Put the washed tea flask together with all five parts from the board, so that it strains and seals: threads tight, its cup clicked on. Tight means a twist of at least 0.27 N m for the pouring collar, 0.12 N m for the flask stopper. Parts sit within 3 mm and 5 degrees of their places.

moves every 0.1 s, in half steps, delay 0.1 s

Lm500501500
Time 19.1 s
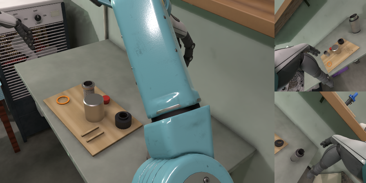C538 R518571355500600500576500565096t515488623i521606624m504606625e517567285 L417591405499600500425499434096t515512623i521394624m504394625e348594383

R504506495503500503500 L506502505t500494501i500506501m500506500
R511516491508500506500e529516478 L516504516t500489501i500511501m500512500
R516526487512500510500e543520468 L522508524t500491501i500512501m500512500
R517532483514500512500e548526459 L526508528t500494500i500505500m500505500
R519540484514500514500e549534455 L530512533
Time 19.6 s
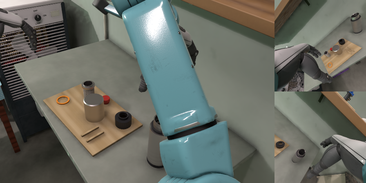C538 R520575353495600506576499565096t515488623i521606624m504606625e523570281 L420593408499600499425499434081t515502624i521406626m504405625e347591382

R519536484516500516500e546532452 L530512536t500489501i500506501m500503500
R521546484517500517500e543548455 L533520536t500497500i500502500m500503500
R524546484520500517500e540558453 L536518538t500491501i500505501
R524550487519500518500 L537520537t501483500i500510500m500506500
R525550489519500518500 L540524536t500503500i500499500m500501500
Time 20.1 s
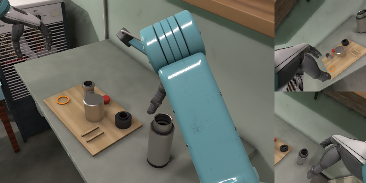C538 R525586350481596522576500565096t515488623i521606624m504606625e535582269 L429597418499600499425499434070t515494625i521410626m504408625e345573379

R525550492521500518500 L540528539i500496499
R522552492523500519500 L540530539t499512499i500493499m500497500
R519554493522500521500e506582455 L539532538
R519556495523500522500 L537534537m500499500
R520556498524500521500 L536538538
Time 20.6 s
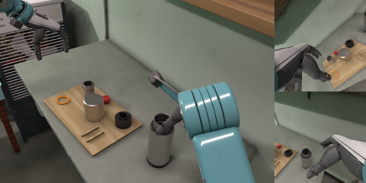C538 R530599348465585540576500565096t515488623i521606624m504606625e539601257 L439604428499600499425499434075t515498625i521408625m504408625e354561381

R517558499523500519500 L536538535
R514558502523500519500 L533536533
R512558507524500521500 L528536532
R512556510523500522500 L528538532
R512556510522500521500 L530540530
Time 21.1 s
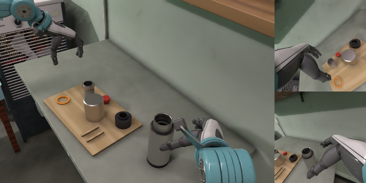C538 R534614350451566557576500565096t515488623i521606624m504606625e536620245 L448614437499600499425499434075t515498624i521408625m504408625e366558385

R512554510523500519500 L529540527
R512552513523500519500 L526540525
R511550517521500518500 L522542524
R509548521520500517500 L520546522
R506548521520500517500 L517546520
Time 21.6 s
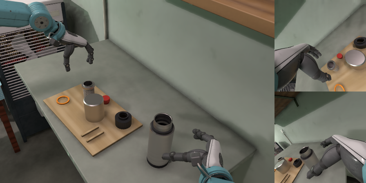C538 R537627354441544568575501566096t515488623i521606624m504606625e529634241 L455625444499600499425499434075t515498624i521408625m504408625e377560389

R505546519518502515500 L517544517
R505542519517502514500 L514542514
R503538518514502514500 L511540512
R503534518512500513500 L509536511
R501530517512500510500 L508532509
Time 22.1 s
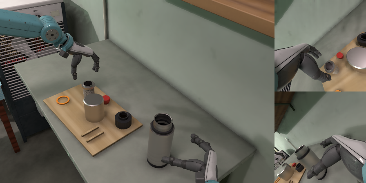C538 R538638359436524573576501565096t515488623i521606624m504606625e522641243 L459637448499600499425499434075t515498624i521408625m504408625e384565392

R501520511509500508500 L506524505
hold
hold
hold
L499502502t500499500i500501500m500501500
R495502506t500502501i500497501 L500506500
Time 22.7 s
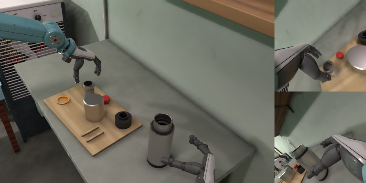C538 R538641361435518574575501566096t515488623i521606624m504606625e518644246 L460641449499600500425499434075t515498624i521408625m504408625e387568393

R490504512t500511503i500493502m500496501 L500510497t500489501i500507501m500504500
R485504518t500502501i500498501m500498500 L500512497t500498500i500502500m500502500
R482506521t500508502i500496501m500498500 L498514499t500493500i500505500m500503500
R481506523t500518502i500489502m500495500 L500516500t501482498i500512499m500507499
R479506524t500499500i500499500m500501500 L498518499t500498500i500501500m500502500
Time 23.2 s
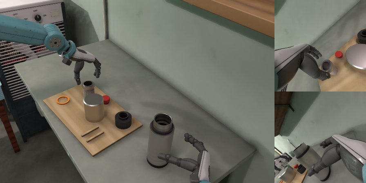C538 R535642365435518574575501566095t515493625i521601626m504604626e517644249 L460643449499600500425499434066t515493625i521413626m504411625e387568393

R479506524t500506501i500495501m500497500 L498518499t500505500i500497500
R479506524t500488498i500507499m500500499 L500518497m500497500
R479506522501502498500 L501516498m500498500
R480506520 L501516498
R483506517 L498512499
